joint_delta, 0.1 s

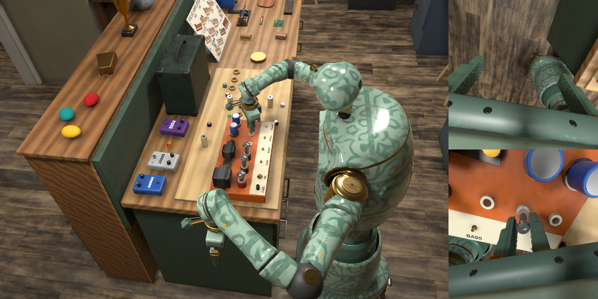R joints 78 53 -63 120 129 -131 -98, 439 -239 918, 0 0 -100, 48 -88 0, 19. L joints 112 74 -81 108 151 -137 87, 439 400 1043, 0 0 -100, 0 -100 0, 110. Torso joints 256. Base. Camera 245 950 2079, 18 -66 -73, -98 -18 -8

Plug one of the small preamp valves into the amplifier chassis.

R489499503499487504494490 L500499500499500500500500 B500500500
